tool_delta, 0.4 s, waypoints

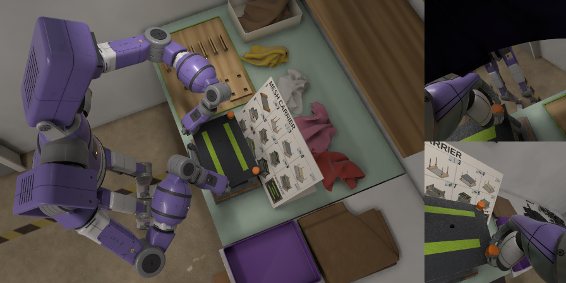R -42 1224 290, 0 100 2, 95 0 -30, 17, tips 15 30 124, 24 62 126, 6 62 125, -10 43 56. L -131 1224 514, 0 100 -1, 87 0 49, 17, tips 16 -31 124, 24 -62 125, 6 -63 125, -11 -43 56. Base. Camera 1414, -5 94 35, 100 5 0

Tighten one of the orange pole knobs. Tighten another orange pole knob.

R499499502500498475504t500498500i500503500m500503500r500499500 L499500500499501475504t500503500i499497500m500498500r501501500 B500500500
